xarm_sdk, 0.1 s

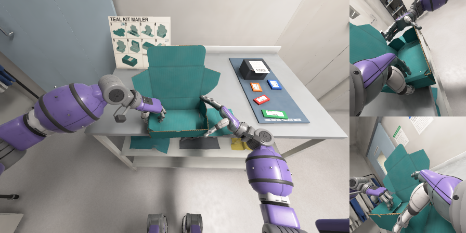R 447 -112 906, 3 98 -22, 93 6 37, 96, tips 17 -28 116, 24 130 110, 4 137 116, -15 131 110. L 457 90 871, 5 7 -100, -32 95 5, 33, tips 14 -22 125, 24 -69 126, 6 -71 126, -10 -41 64. Base. Head 0 54. Camera 150 0 1326, 58 0 -81, 0 -100 0
right.set_servo_cartesian([447.1, -112.3, 906.1, 120.1, -64.4, 150.7])
right.set_gripper_position(850)
right.move_thumb(16.6, -28.2, 115.8)
right.move_index(23.9, 130.0, 110.4)
right.move_middle(4.0, 136.8, 116.0)
right.move_ring(-15.1, 131.3, 110.2)
left.set_servo_cartesian([457.0, 90.2, 870.8, 177.0, 4.2, -161.7])
left.set_gripper_position(295)
left.move_thumb(14.4, -22.0, 124.8)
left.move_index(23.9, -69.3, 125.6)
left.move_middle(5.8, -71.2, 125.8)
left.move_ring(-10.0, -40.8, 64.2)
base.move(0.0, 0.0, 0.0)
head.move(0.0, 54.5)

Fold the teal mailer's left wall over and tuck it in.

right.set_servo_cartesian([449.1, -112.9, 899.8, 120.1, -64.5, 150.3])
right.move_thumb(16.5, -28.1, 115.8)
right.move_index(23.9, 130.0, 110.3)
right.move_middle(4.1, 136.3, 115.9)
right.move_ring(-15.0, 131.3, 110.2)
left.set_servo_cartesian([457.0, 90.0, 870.2, 177.0, 4.2, -161.6])
left.set_gripper_position(166)
left.move_thumb(15.0, -25.5, 124.4)
left.move_index(23.9, -69.4, 125.6)
left.move_middle(6.6, -68.9, 125.2)
left.move_ring(-10.0, -40.7, 64.5)
base.move(-0.1, -0.1, 0.0)
head.move(0.2, 54.4)
